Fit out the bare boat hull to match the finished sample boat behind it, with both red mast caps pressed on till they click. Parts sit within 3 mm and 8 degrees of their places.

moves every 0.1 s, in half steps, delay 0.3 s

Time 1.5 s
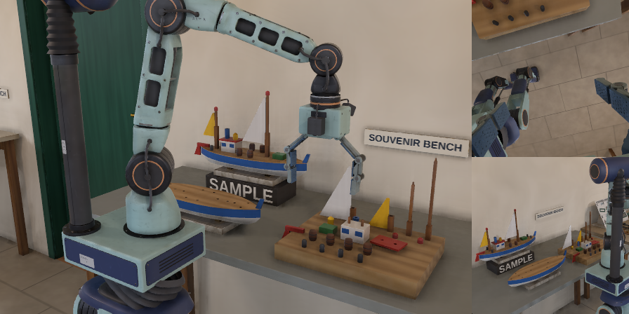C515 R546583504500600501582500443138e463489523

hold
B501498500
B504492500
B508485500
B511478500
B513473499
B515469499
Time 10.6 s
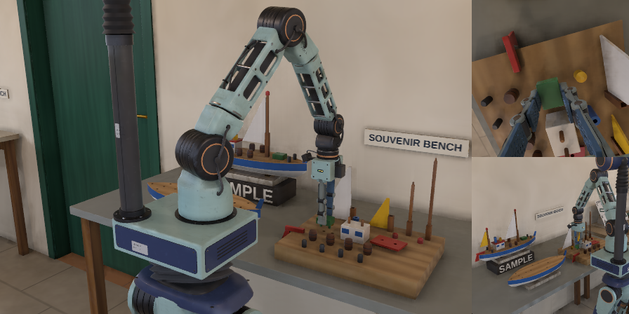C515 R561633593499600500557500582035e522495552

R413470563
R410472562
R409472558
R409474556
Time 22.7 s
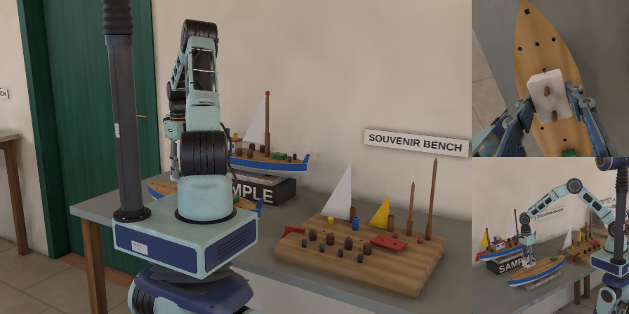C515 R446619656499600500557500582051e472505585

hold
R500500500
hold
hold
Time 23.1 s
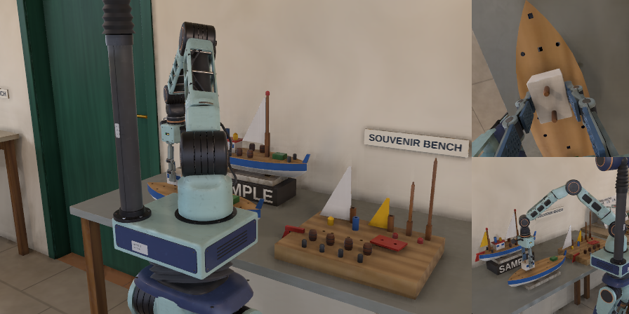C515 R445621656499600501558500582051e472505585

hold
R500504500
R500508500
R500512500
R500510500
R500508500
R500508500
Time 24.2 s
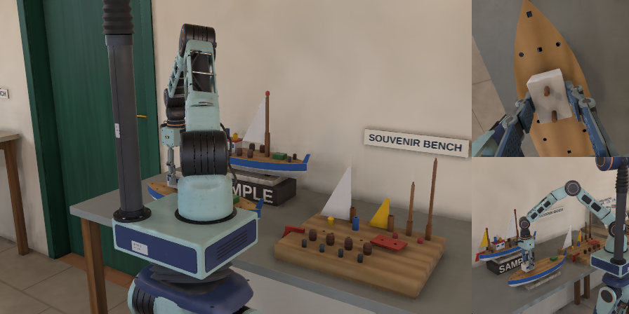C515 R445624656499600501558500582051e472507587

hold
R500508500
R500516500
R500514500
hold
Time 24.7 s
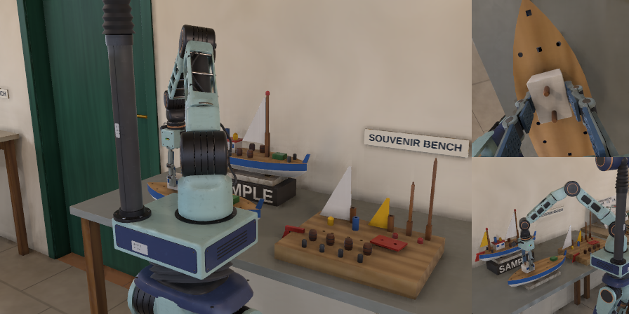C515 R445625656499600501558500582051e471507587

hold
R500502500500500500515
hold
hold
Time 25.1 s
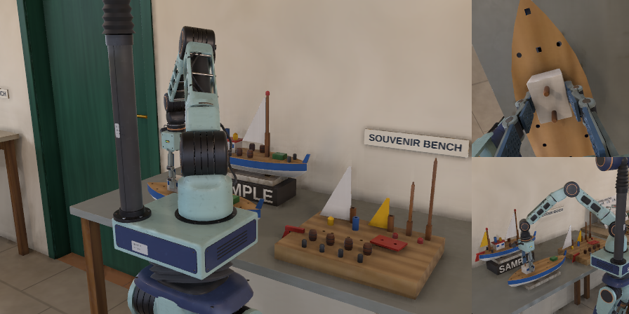C515 R445627656499600501558500582051e471508588

hold
hold
hold
hold
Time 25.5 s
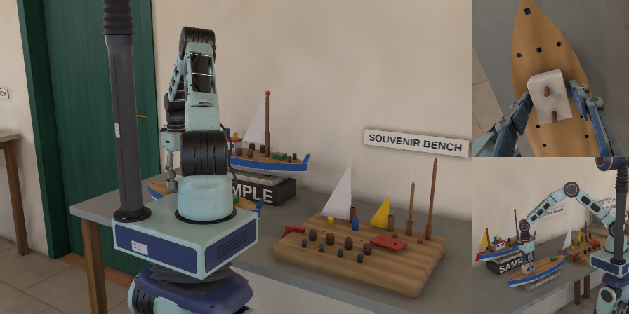C515 R445628656499600501558500582066e471508588

hold
R500482500
R500462500
R500442502
R502436500
R515452486
R534474471
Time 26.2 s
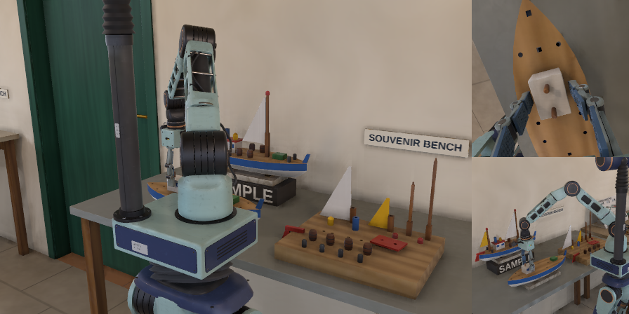C515 R445622656499600501558500582066e472505585

R557492455
R574500442500502500500
R585504435
R591504434498502499504
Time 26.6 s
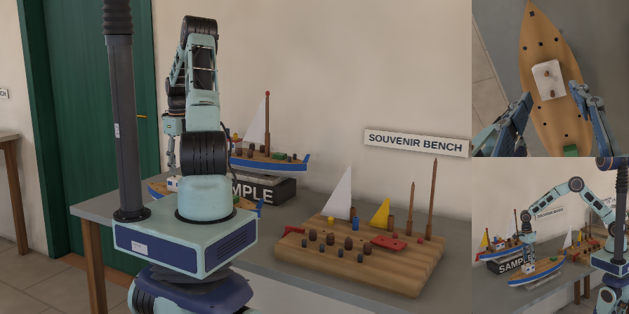C515 R450613652499600501558500582066e476498578

R591508436498504499500
R590510438
R592510438
R594508437500504500500
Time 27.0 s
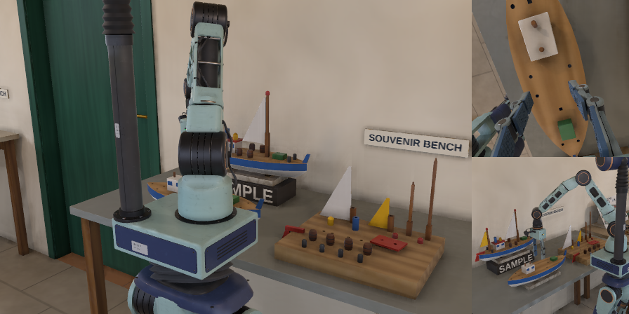C515 R469614638499600501559500581068e483491567

R594510439
R592510440498504499500
R593510442
R593510444498502499505
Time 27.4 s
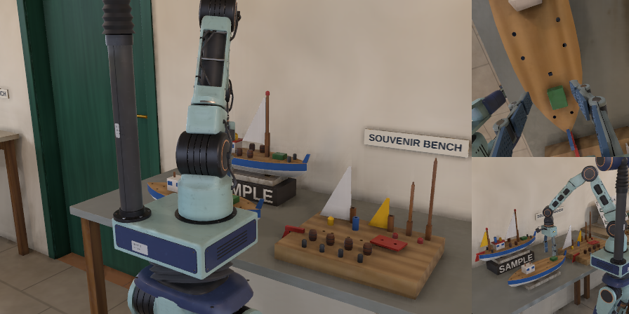C515 R489616625499600502561499579070e490486558

R593510444500504500500
R593510444e520498481
R594510446500502498500
R596510447500504498500
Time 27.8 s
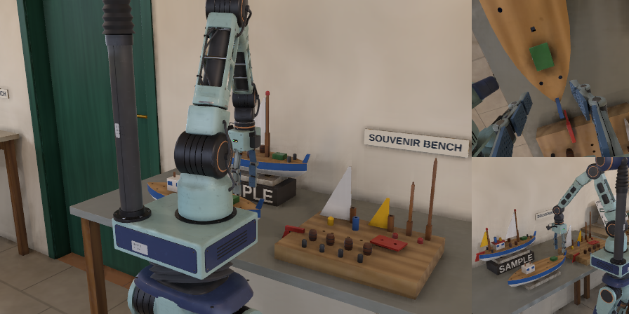C515 R508618612499600501562500578072e496485552

R595512445
R597514445498504499500
R596512447
R595510451500502498500
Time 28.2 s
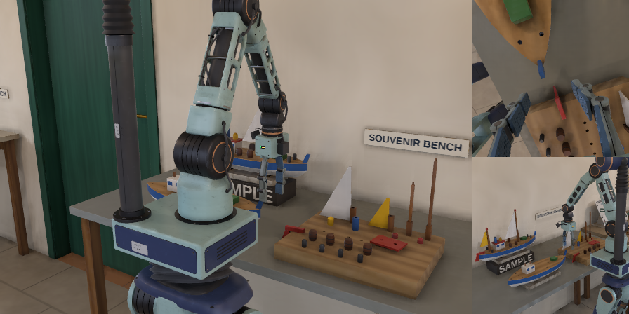C515 R529621600499600501565500576075e502485549

R597510451500504498500
R598512448
R595514451500504500500
R595514453
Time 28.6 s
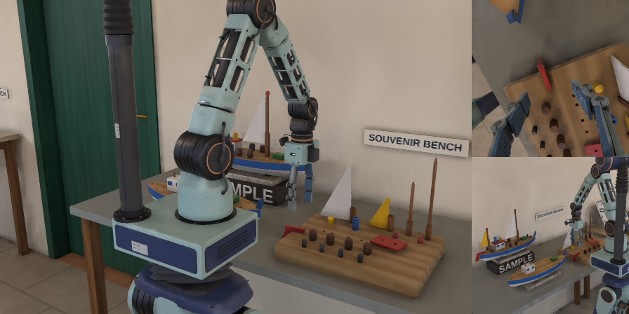C515 R550623589499600501566500575075e512488547

R597514453500502498500
R597514453500504498500
R598516455
R600518456500502498500
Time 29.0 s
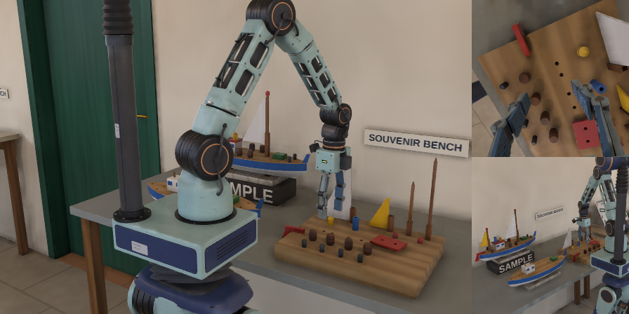C515 R571626578498600501568501574075e524493545

R595518462
R586520466
R563524478
R538524486
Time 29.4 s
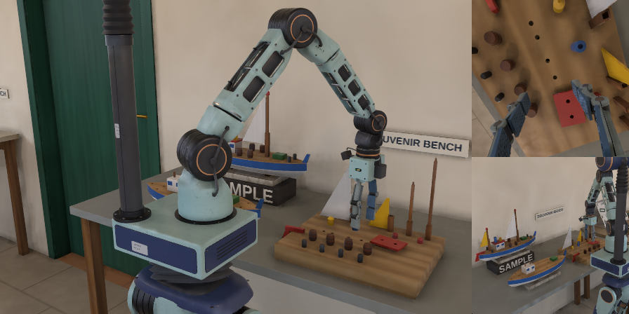C515 R592630569498600500569501572075e536501542

R514516497
R504508499
hold
hold
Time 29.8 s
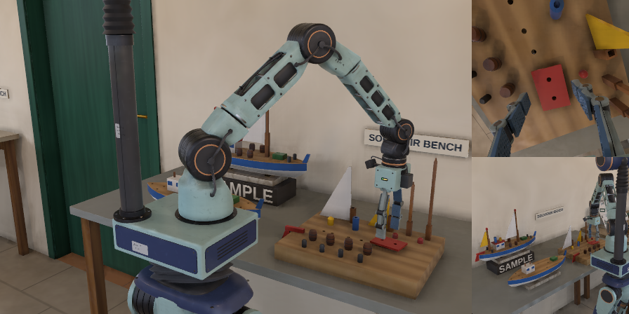C515 R604635564498600500569501572075e543507541

R498500500
hold
hold
hold
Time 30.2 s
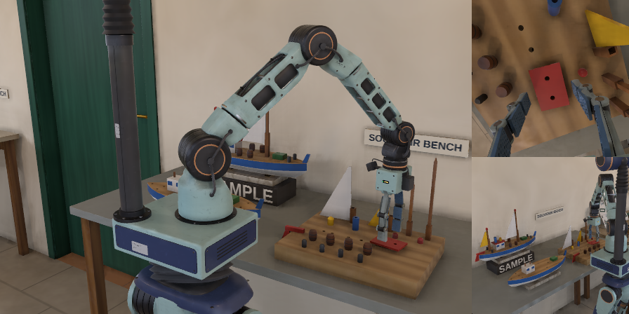C515 R604635564499600500569500572075e543507541

R500514500500502500500
R500526500
R500532502
R500528502
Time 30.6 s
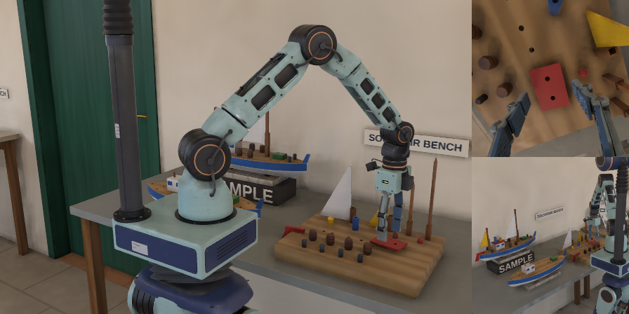C515 R604636564499600500569500572075e543507541

R500518500
hold
hold
R500498500500500500472
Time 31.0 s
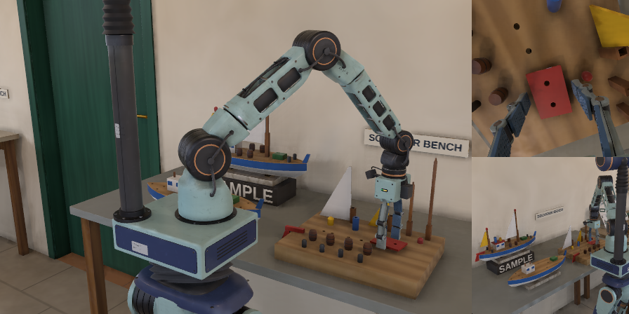C515 R604642564499600500570500572075e546511542

hold
R500500500
hold
hold
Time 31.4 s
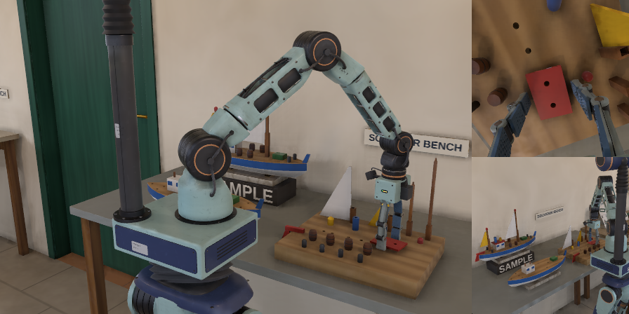C515 R604642564499600500570500572066e546511542

hold
hold
hold
R495486503
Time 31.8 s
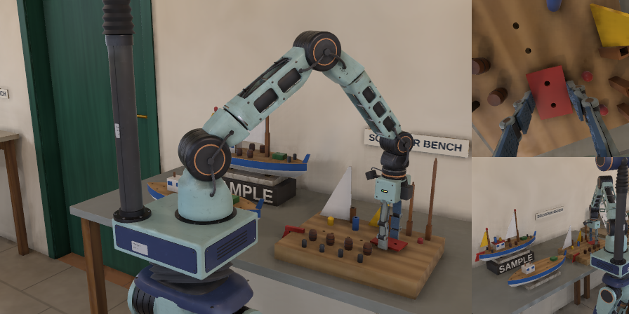C515 R604642564499600500570500572056e546511542

R488468511e479480507
R469458531e467468515
R448462546e458466521
R432468556500498500500e453464524
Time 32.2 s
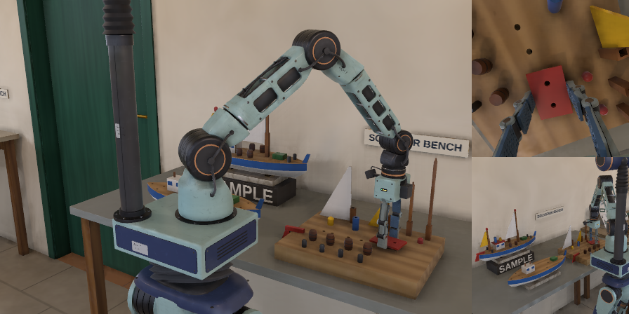C515 R603639565499600501570500572056e544508542

R423472563500496502500
R417474564500496502500
R415476565
R415480563498496500500
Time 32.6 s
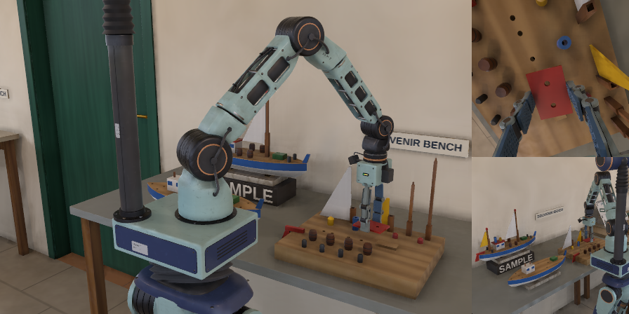C515 R589631577500600501569500573056e534500547

R414482561
R414482559500498502500
R413482557500498502500
R410482560500496502500
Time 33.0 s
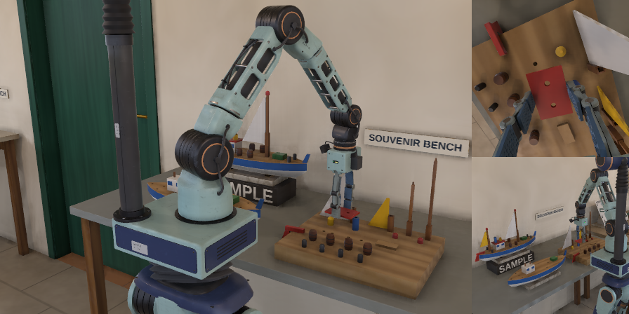C515 R571627591500600500567500574056e522494552

R408482560
R409484556500496502500
R411484555
R412486553500498500500
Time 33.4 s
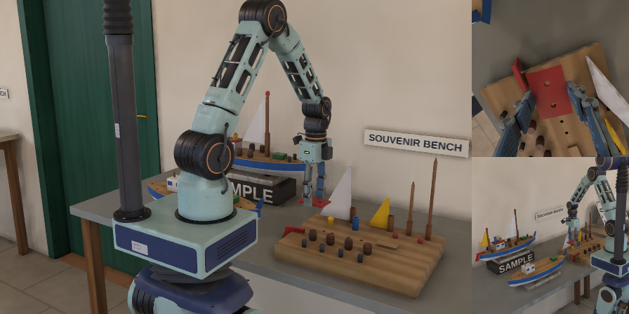C515 R551623603499600500566500576056e512491555

R410486554500498500500
R410484554500496502500
R408484554500496502500
R408486552
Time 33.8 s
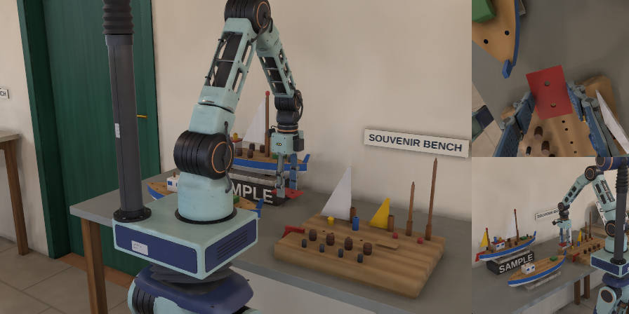C515 R532620615500600500564500577056e504489558

R407486550500498500500
R404484551500496502500
R405484549500496502500e462504520
R407486548
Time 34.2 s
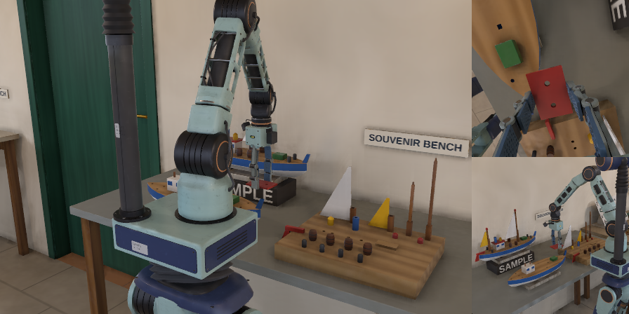C515 R512616627499600500562500578056e496489562

R405486549502498500500
R405488547502496500500
R404490545500496502500
R404490545500498502500
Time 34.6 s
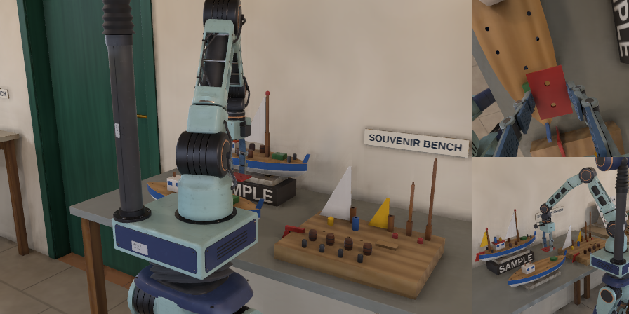C515 R491613637499600500561500579056e488490567

R404492545500498500500
R402490543500496500500
R401490541
R408494536
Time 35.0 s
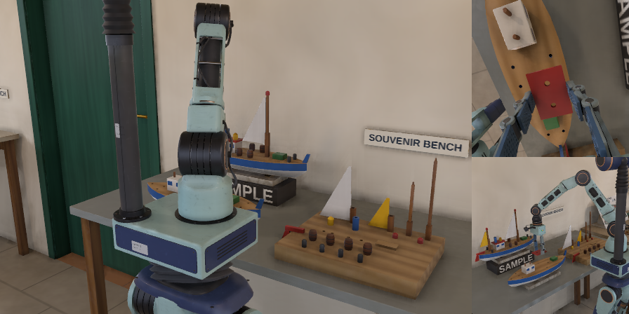C515 R470611647499600500559501581056e481494573

R417500529502500501500
R443510519
R466516511
R486514503
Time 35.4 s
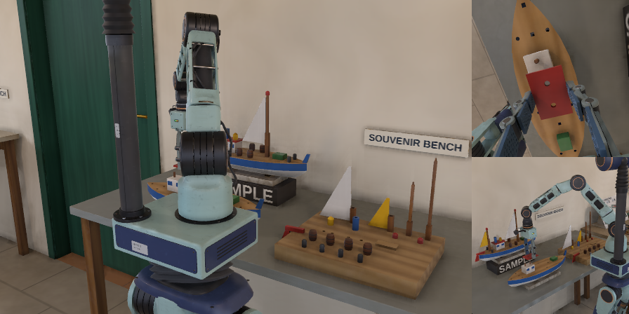C515 R450609655499600500558501581056e473500580

R496508501
hold
hold
hold
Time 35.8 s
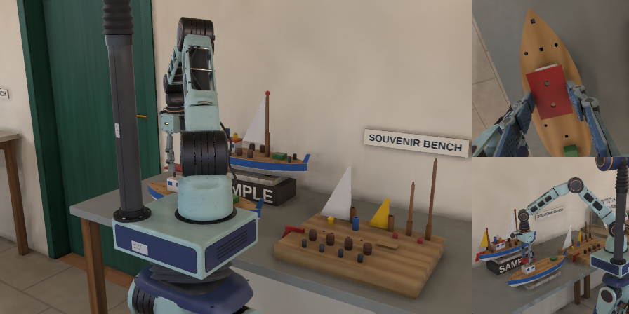C515 R445612656499600501558500581056e471502582

R500506500
R500512500
R500512500
R500510500
R500510500
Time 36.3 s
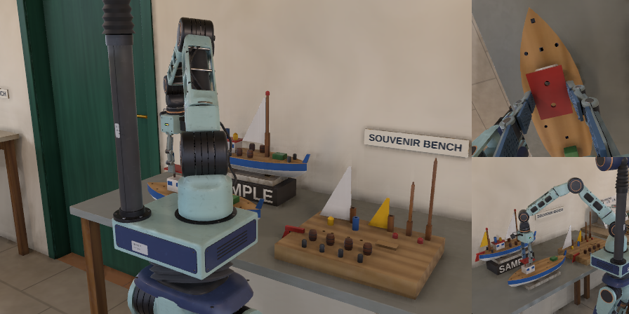C515 R445614656499600501558500581056e471502582

R500510500
R500510500
R500510500
hold
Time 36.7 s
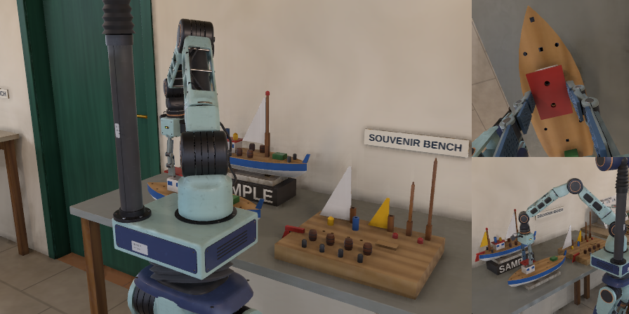C515 R445616656499600501558500581056e471503583

hold
hold
R500510500
R500518500
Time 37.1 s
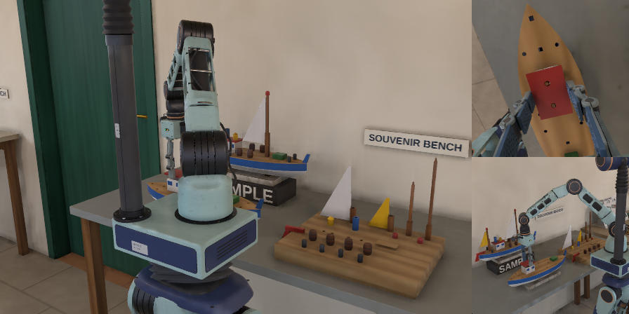C515 R445617656499600501558500581056e471504584

R500520500
R500514500
R500508500
hold
hold
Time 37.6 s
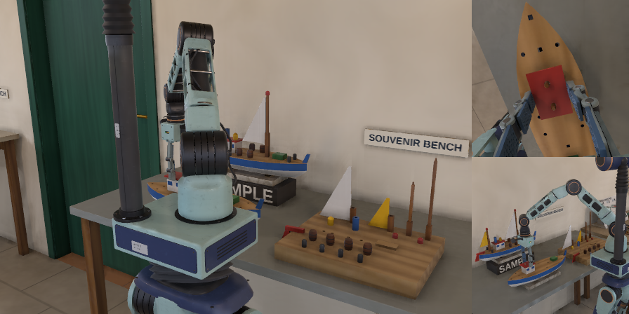C515 R445620656499600500558500581056e470505585

R500504500500500500516
hold
hold
hold
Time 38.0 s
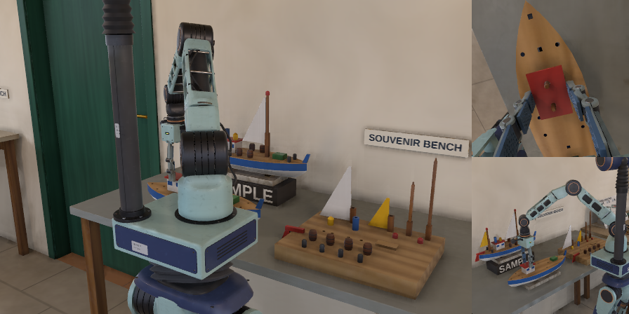C515 R445621656499600500558501581060e470505585

hold
hold
R501486498
R506472492
R520472474
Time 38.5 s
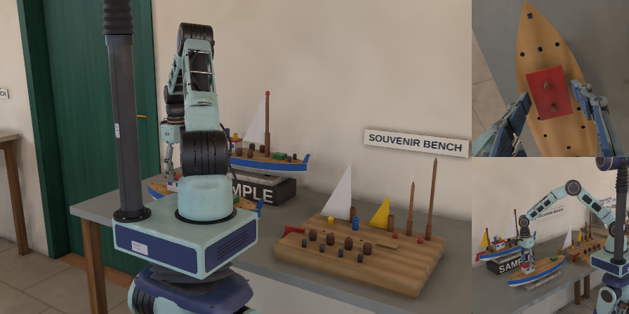C515 R445621656499600500558501581073e470505585

R538484453
R556492434
R567496421500500500497
R576498417
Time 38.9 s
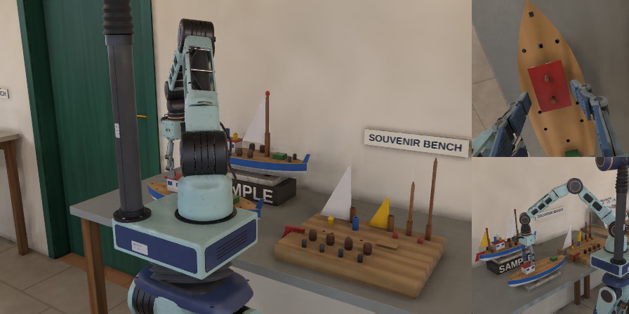C515 R448616652499600500558500581072e473500579

R579500420500500500494
R581502422
R579504422498500499496
R579506422
